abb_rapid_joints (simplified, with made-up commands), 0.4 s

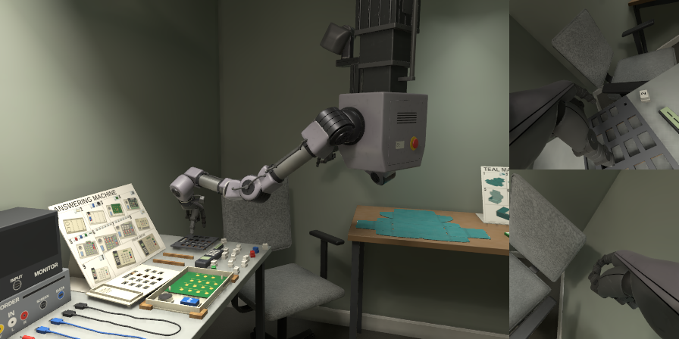R joints 34 28 98 28 -94 4, 592 -425 258, 0 0 -100, 100 0 0, 0, tips 33 78 94, 26 110 121, 5 40 64, -11 37 59, -27 36 54. L joints 41 23 55 51 -83 -66, 616 390 69, 1 0 -100, -59 81 -1, 63, tips 15 7 124, 25 -99 126, 5 -44 74, -11 -40 66, -27 -38 59. Torso joints 618. Base. Camera -756 1211 543, 76 -63 -14, -64 -77 -1
T_ROB_R: MoveAbsJ [33.9,28.1,98.5,28.2,-94.3,4.1], v10, fine, tool0;
T_ROB_R: g_MoveTo 0.0;
T_ROB_R: Set_thumb [32.7,77.8,94.3];
T_ROB_R: Set_index [26.4,110.0,121.2];
T_ROB_R: Set_middle [5.0,40.0,63.8];
T_ROB_R: Set_ring [-11.2,37.3,59.1];
T_ROB_R: Set_little [-26.8,36.1,54.1];
T_ROB_L: MoveAbsJ [41.1,22.6,55.4,51.2,-83.1,-66.4], v10, fine, tool0;
T_ROB_L: g_MoveTo 63.1;
T_ROB_L: Set_thumb [14.7,6.6,124.3];
T_ROB_L: Set_index [25.3,-99.4,125.7];
T_ROB_L: Set_middle [5.0,-43.7,74.2];
T_ROB_L: Set_ring [-11.3,-40.1,65.9];
T_ROB_L: Set_little [-27.1,-37.8,59.5];
Set_torso [618.4];
Set_base [0.0,0.0,0.0];

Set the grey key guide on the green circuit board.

T_ROB_R: Set_thumb [32.6,77.8,94.3];
T_ROB_R: Set_index [26.7,110.0,121.2];
T_ROB_R: Set_middle [5.0,40.0,63.7];
T_ROB_R: Set_ring [-11.0,37.4,59.0];
T_ROB_R: Set_little [-26.6,36.2,54.0];
T_ROB_L: MoveAbsJ [41.3,23.3,48.8,51.7,-78.5,-70.3], v100, fine, tool0;
T_ROB_L: g_MoveTo 62.7;
T_ROB_L: Set_thumb [14.8,6.0,124.3];
T_ROB_L: Set_index [25.0,-98.5,125.7];
T_ROB_L: Set_middle [5.0,-43.7,74.3];
T_ROB_L: Set_ring [-11.4,-40.0,66.0];
Set_base [-0.2,0.1,0.0];
